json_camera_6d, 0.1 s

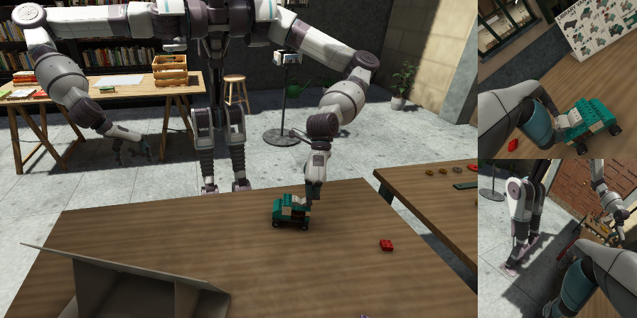R -417 4 1122, 1 86 51, 96 -15 24, 59, tips 21 4 153, 21 112 154, 9 55 92. L 241 135 958, 1 86 51, 17 -51 85, 13, tips 21 -35 153, 24 -80 155, 9 -56 78. Base. Camera 723, -1 -86 -52
{"right": {"position": [-0.417, 0.004, 1.122], "rotation": [-0.288, -0.485, 0.825, 0.957, -0.155, 0.243], "gripper": 0.059, "thumb": [0.021, 0.004, 0.153], "index": [0.021, 0.112, 0.154], "middle": [0.009, 0.055, 0.092]}, "left": {"position": [0.241, 0.135, 0.958], "rotation": [-0.986, -0.079, 0.148, 0.167, -0.507, 0.845], "gripper": 0.013, "thumb": [0.021, -0.035, 0.153], "index": [0.024, -0.080, 0.155], "middle": [0.009, -0.056, 0.078]}, "base": [0.000, 0.000, 0.000]}

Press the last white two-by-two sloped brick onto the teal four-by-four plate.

{"right": {"position": [-0.416, 0.005, 1.122], "rotation": [-0.288, -0.485, 0.825, 0.957, -0.155, 0.243], "gripper": 0.059, "thumb": [0.021, 0.004, 0.153], "index": [0.021, 0.112, 0.154], "middle": [0.009, 0.055, 0.092]}, "left": {"position": [0.242, 0.135, 0.963], "rotation": [-0.986, -0.079, 0.147, 0.167, -0.508, 0.845], "gripper": 0.000, "thumb": [0.025, -0.062, 0.144], "index": [0.028, -0.053, 0.145], "middle": [0.009, -0.056, 0.078]}, "base": [0.000, 0.000, 0.000]}
